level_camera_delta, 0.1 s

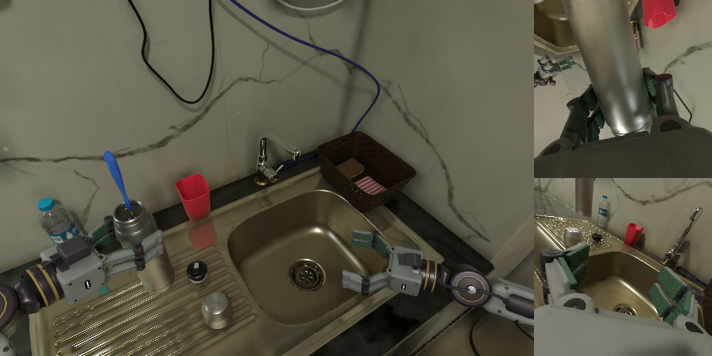R 195 632 413, -92 15 37, 37 -1 93, 104. L -221 482 362, 64 20 74, -76 0 65, 65. Camera 737, 1 69 73, 100 -1 0

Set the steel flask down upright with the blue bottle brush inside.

R500500500 L482520496500498500487
